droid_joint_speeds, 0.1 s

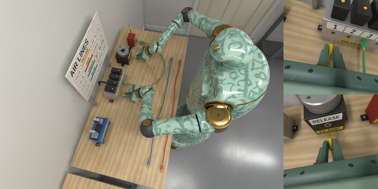R joints 76 51 -102 103 38 -60 -81, 562 -256 58, 70 0 -72, 3 -100 2, 13. L joints 80 21 -112 97 39 -83 -49, 560 79 60, 78 0 -63, 2 -100 1, 13. Torso joints 388. Base. Camera 300 517 1147, 13 -39 -91, -97 -24 -4

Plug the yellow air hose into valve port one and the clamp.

[0.02, -0.07, 0.01, -0.11, 0.06, -0.01, -0.01, 1.00, 0.03, 0.00, -0.01, -0.07, -0.03, 0.15, -0.10, 1.00, 0.000, 0.000, 0.000, 0.00]
